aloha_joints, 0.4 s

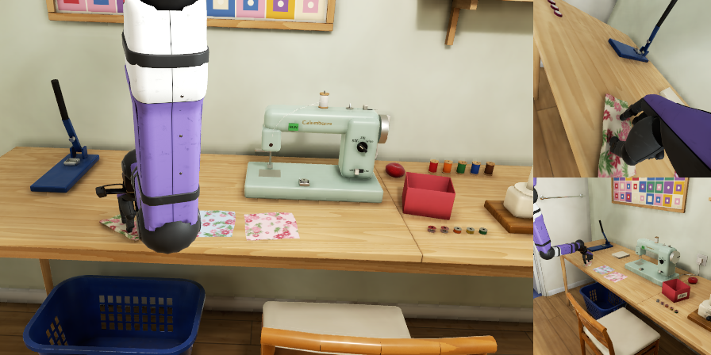R joints -22 5 86 -8 -55 1, 452 226 775, -3 0 -100, 88 48 -2, 7, tips 19 36 121, 21 89 123, 5 29 74, -8 26 68, -18 29 65. Torso joints 499. Base. Camera -539 -127 1366, 91 0 -41, 2 -100 4
[-0.384, 0.085, 1.500, -0.133, -0.964, 0.018, 0.08, 0.019, 0.036, 0.121, 0.021, 0.089, 0.123, 0.005, 0.029, 0.074, -0.008, 0.026, 0.068, -0.018, 0.029, 0.065, 0.499, 0.000, 0.000, 0.000]

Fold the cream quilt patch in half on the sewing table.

[-0.612, 0.067, 1.512, 0.439, -0.964, 0.003, 0.09, 0.020, 0.035, 0.122, 0.021, 0.087, 0.123, 0.005, 0.029, 0.074, -0.009, 0.026, 0.068, -0.016, 0.029, 0.065, 0.499, 0.000, 0.000, 0.000]
